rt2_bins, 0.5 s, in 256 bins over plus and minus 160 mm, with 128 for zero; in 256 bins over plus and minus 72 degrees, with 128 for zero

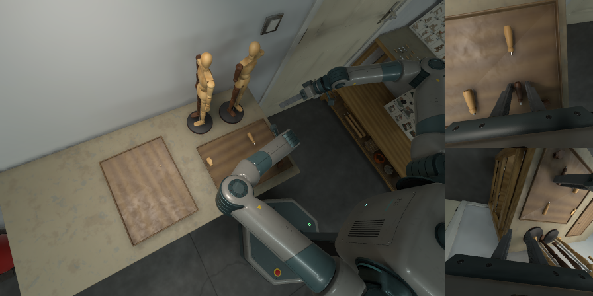R 598 -319 134, 39 38 -84, 13 88 46, 37. L 492 -86 21, 6 -2 -100, -33 -94 0, 36. Base. Camera 530 405 1028, 14 -35 -93, -73 -66 14

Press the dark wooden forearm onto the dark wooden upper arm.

0 128 128 128 128 128 128 181 128 128 128 128 128 128 255 128 128 128
